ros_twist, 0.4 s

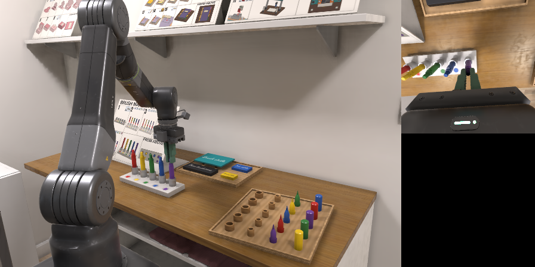R 524 183 126, 0 0 -100, 0 -100 0, 9. Base. Camera -267 -615 529, 74 61 -27, 63 -78 -4

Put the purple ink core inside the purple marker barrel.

twist: {linear: {x: 0.000, y: 0.002, z: -0.006}, angular: {x: 0.00, y: 0.00, z: 0.00}}
gripper: {position: 0.007}
cmd_vel: {linear: {x: 0.000, y: 0.000}, angular: {z: 0.000}}
